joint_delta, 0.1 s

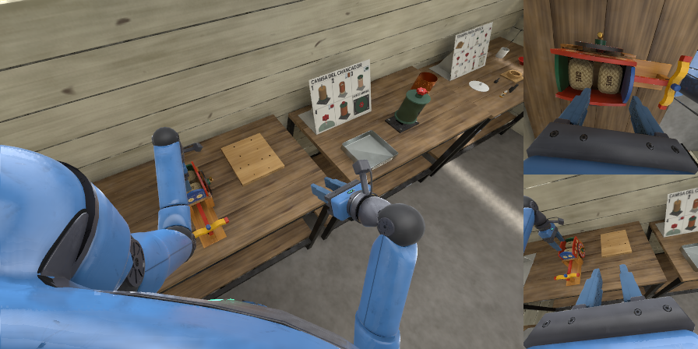R joints -15 0 139 28 -89 158, 462 -5 415, 53 63 -57, 77 -64 0, 33. L joints 35 17 90 -1 -108 103, 453 479 193, -2 2 -100, -67 -74 0, 70. Torso joints 826. Base. Head 21 55. Camera 98 26 941, 53 21 -82, 36 -93 0

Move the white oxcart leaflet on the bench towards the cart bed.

R500499501500500500500 L520478547454478388474 B500500500
